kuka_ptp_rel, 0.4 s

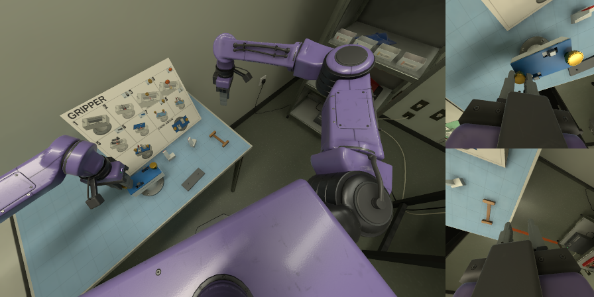R joints 108 44 65 81 -46 -97 12, 583 -269 146, 0 0 -100, 77 -64 0, 34. L joints 93 62 83 128 56 104 -165, 397 200 114, 0 0 -100, -31 -95 0, 23. Torso joints 730. Camera 111 -29 627, 45 -22 -87, -44 -90 0

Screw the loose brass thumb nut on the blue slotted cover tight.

R: PTP_REL {A1 -0.01, A2 -0.15, A3 0.00, A4 -0.10, A5 0.04, A6 -0.03, A7 0.05}
L: PTP_REL {A1 0.13, A2 0.09, A3 -0.03, A4 -0.09, A5 0.10, A6 0.06, A7 -0.31}
L: GRIP(38.3)
